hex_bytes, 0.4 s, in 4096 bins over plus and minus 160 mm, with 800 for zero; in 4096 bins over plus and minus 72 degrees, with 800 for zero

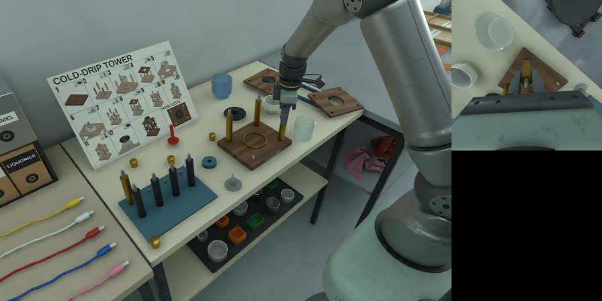R 192 578 810, -1 100 1, -12 1 -99, 21. Base. Camera 690, 0 66 75, 100 -1 0

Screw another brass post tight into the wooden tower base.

8007FF80180680CB07AB9800800800
